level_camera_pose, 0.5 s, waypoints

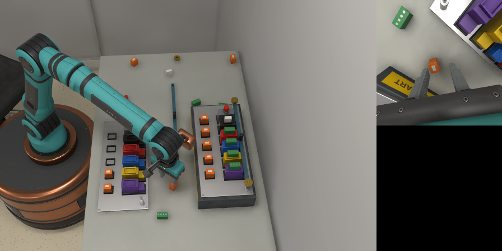R -69 1267 699, -1 100 0, -82 -1 57, 42. Camera 1338, 0 81 59, 100 0 0
R483817425499600500418499557042

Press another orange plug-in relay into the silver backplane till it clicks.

R487820424500600500415500552042
